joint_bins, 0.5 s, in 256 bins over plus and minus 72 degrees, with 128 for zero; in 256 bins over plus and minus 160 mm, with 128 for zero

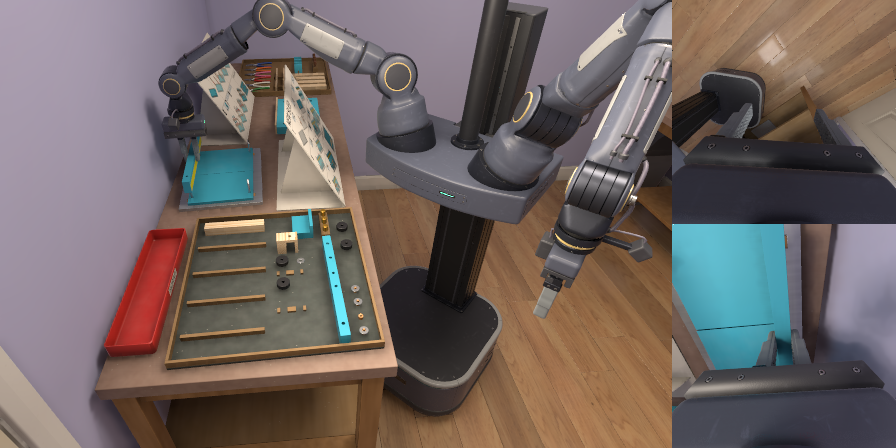R joints 43 50 -6 55 -10 61 -92, 453 -626 84, 0 0 -100, 76 -65 0, 19. L joints 28 21 4 112 -29 42 -89, 377 370 141, 0 -1 -100, 100 7 0, 90. Torso joints 587. Base. Camera 1025 420 713, -60 -51 -62, -65 76 0

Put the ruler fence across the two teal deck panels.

129 130 128 128 128 126 128 25 128 128 128 128 128 128 128 208 128 128 128 128
